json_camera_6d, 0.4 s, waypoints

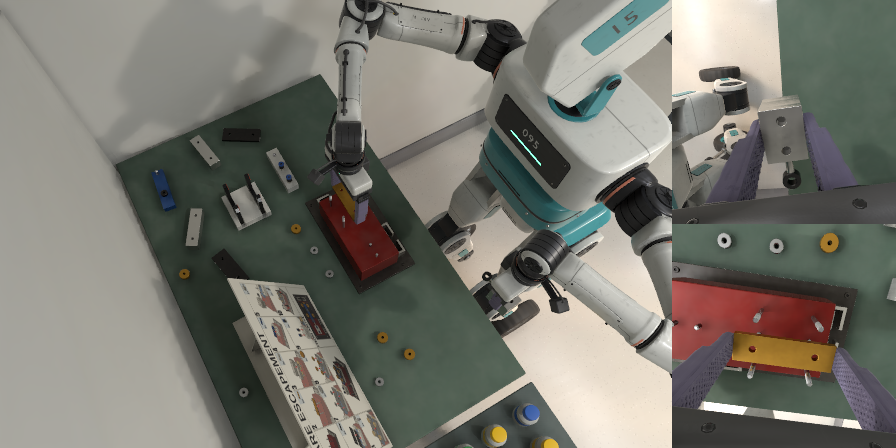R 28 -58 1316, 2 43 90, -48 -79 38, 104. L 359 156 1181, 1 42 91, -83 51 -23, 40. Base. Camera 2118, -1 -42 -91
{"right": {"position": [0.028, -0.058, 1.316], "rotation": [-0.876, 0.441, -0.193, -0.481, -0.790, 0.381], "gripper": 0.104}, "left": {"position": [0.359, 0.156, 1.181], "rotation": [0.559, 0.751, -0.352, -0.829, 0.511, -0.227], "gripper": 0.040}, "base": [0.000, 0.000, 0.000]}

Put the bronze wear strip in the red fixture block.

{"right": {"position": [0.029, -0.052, 1.330], "rotation": [-0.877, 0.441, -0.193, -0.481, -0.790, 0.380], "gripper": 0.094}, "left": {"position": [0.359, 0.156, 1.180], "rotation": [0.559, 0.751, -0.352, -0.829, 0.511, -0.227], "gripper": 0.000}, "base": [0.000, 0.000, 0.000]}
